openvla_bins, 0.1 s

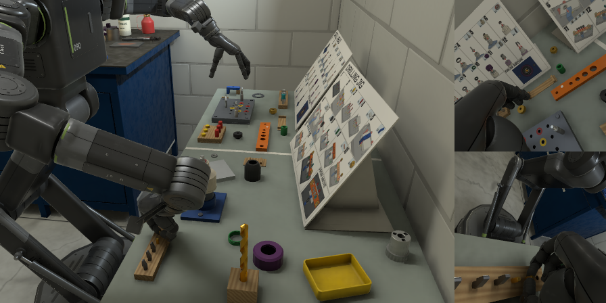R -135 174 799, 9 78 61, -73 -37 58, 0, tips 18 37 106, 19 54 108, 7 44 67, -10 41 59, -21 40 54. L 5 -258 1286, 1 89 46, -99 -5 12, 96, tips 15 12 123, 21 -106 124, 4 -106 125, -13 -107 122, -28 -104 102. Base. Camera 1334, -1 -89 -46

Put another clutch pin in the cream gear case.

129 120 125 128 135 132 0 128 128 128 128 128 128 128 128 128 128 128 128 128 128 128 128 128 128 128 128 128 255 128 128 128 128 128 128 128 128 128 128 128 128 128 128 128 128 128 128
